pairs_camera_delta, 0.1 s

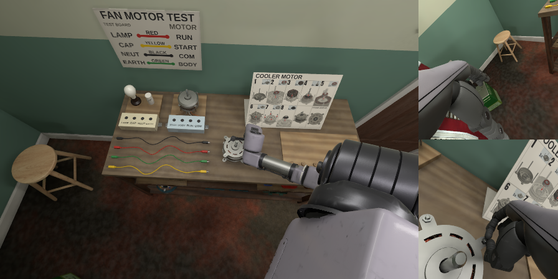R 189 -7 974, -1 42 91, 28 -87 41, 0, tips 12 40 107, 21 51 107, 5 45 63, -12 43 56, -28 40 51. L -314 637 536, 0 43 91, 91 38 -18, 96, tips 15 12 123, 26 -105 124, 5 -106 125, -16 -106 122, -40 -102 103. Base. Head -57 65. Camera 953, 0 -42 -91

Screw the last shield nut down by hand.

R: position x=-3 y=+4 z=+0 rotation rx=+0.0 ry=+12.7 rz=+27.2 grip=+1 thumb thumb_x=+5 thumb_y=+5 thumb_z=-2 index index_x=-1 index_y=-6 index_z=-2 middle middle_x=+0 middle_y=+0 middle_z=+0 ring ring_x=+0 ring_y=-1 ring_z=+1 little little_x=+0 little_y=+0 little_z=+0 | L: position x=-1 y=+0 z=-1 thumb thumb_x=+0 thumb_y=+0 thumb_z=+0 index index_x=+0 index_y=+0 index_z=+0 middle middle_x=+0 middle_y=+0 middle_z=+0 | base forward=+0 left=+0 turn_left=+0.0
